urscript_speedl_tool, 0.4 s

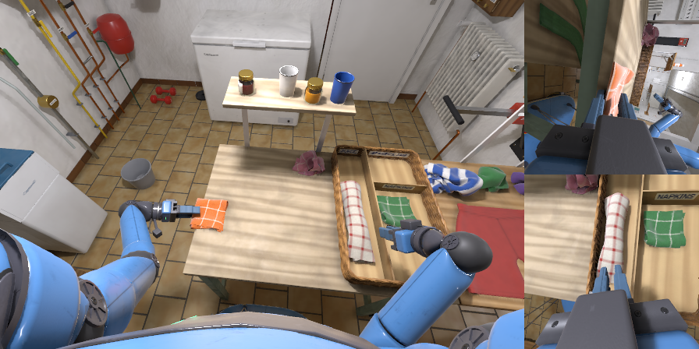R 362 632 250, -13 85 51, 98 5 17, 13. L -257 807 401, 92 36 16, 37 -93 -4, 28. Base. Head 6 54. Camera 817, 0 81 58, 100 0 0

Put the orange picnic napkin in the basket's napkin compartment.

speedl(in_tool([0.000, 0.000, 0.000, 0.00, 0.00, 0.00]), a=5) # right
rq_move(219) # right
speedl(in_tool([0.001, -0.001, 0.000, 0.00, 0.00, 0.00]), a=5) # left
rq_move(199) # left
set_base([0.000, 0.000, 0.000])
set_head([0.00, 0.00])
